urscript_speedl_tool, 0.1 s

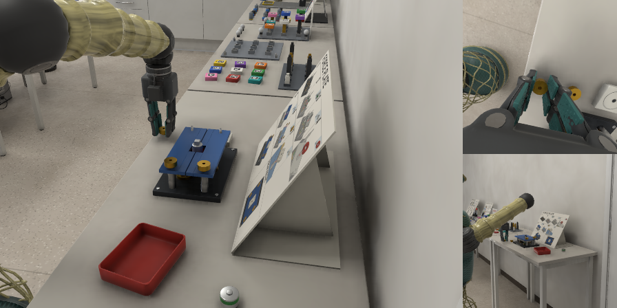R -180 504 1023, 0 100 0, 98 0 -18, 23. Base. Camera 1358, 0 50 87, 100 -1 0

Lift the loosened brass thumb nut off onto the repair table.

speedl(in_tool([0.003, 0.001, 0.033, -0.02, 0.03, 0.00]), a=5)
rq_move(216)
set_base([0.000, 0.000, 0.00])
